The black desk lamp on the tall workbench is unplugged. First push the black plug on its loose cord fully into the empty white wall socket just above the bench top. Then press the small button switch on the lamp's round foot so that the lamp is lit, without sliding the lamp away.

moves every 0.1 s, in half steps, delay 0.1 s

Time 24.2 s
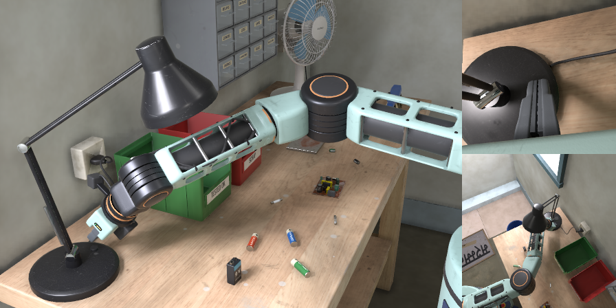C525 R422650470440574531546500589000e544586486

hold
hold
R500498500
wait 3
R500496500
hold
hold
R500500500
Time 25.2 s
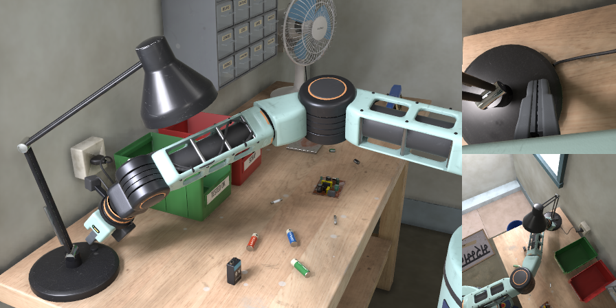C525 R421651470441574531546500589000e543587485

R500506500
R500510500
R500514500
R501514502
R501514502
R501514502
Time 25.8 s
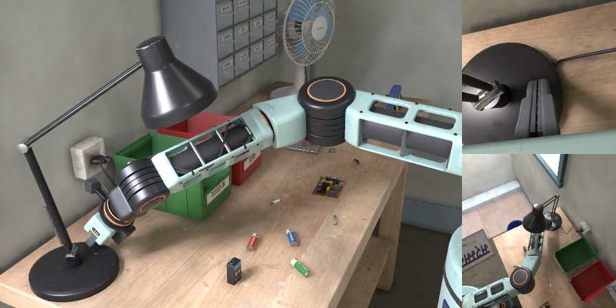C525 R421653470441574531546500589000e543588485

R500512500
hold
R500502500
R500496500
R500500500
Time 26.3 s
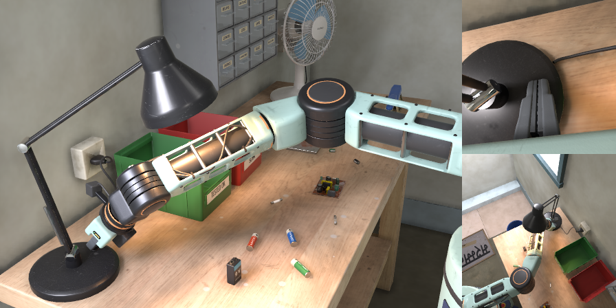C525 R421654470441574531546500589000e543589485

hold
hold
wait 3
R516488505
R529480509
R531478509
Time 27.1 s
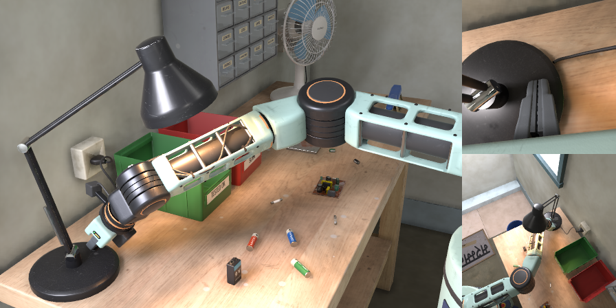C525 R422654470441574531546500589000e544587486

hold
hold
hold
hold
R523488498500500500540
R548478497499500498540e528478532
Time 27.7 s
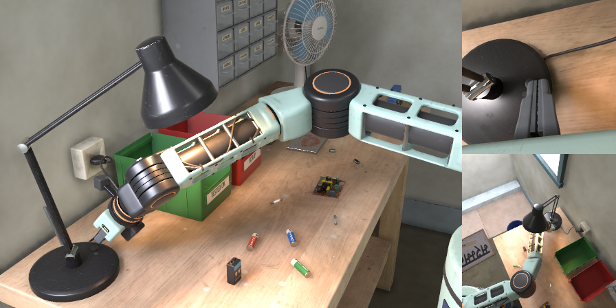C525 R425651471441574531546500589000e545585488

R572468497499500498540e544468547
R586466496496500498540
R594466496498500497540
R597466494498500497540
R598468495499502498537e560456545
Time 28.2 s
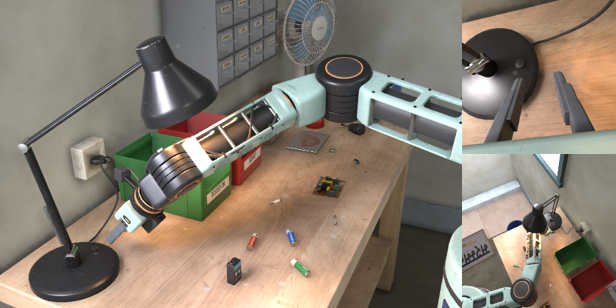C525 R438646470441575530546500589043e553579496

R597472494499502498500e561460542
R592474494e558466539
R585476495498500497500e554466533
R571480495e543472525
R555486497e534480520
